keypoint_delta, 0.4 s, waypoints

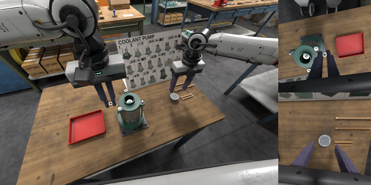R 208 425 377, 0 100 1, 98 0 21, 64. L -101 309 210, 0 100 0, -95 -1 -30, 12. Base. Head -7 50. Camera 519, 0 77 64, 100 0 0

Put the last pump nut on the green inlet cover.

R500500500500500500500500500 L573500516513500488487500511 B500500500
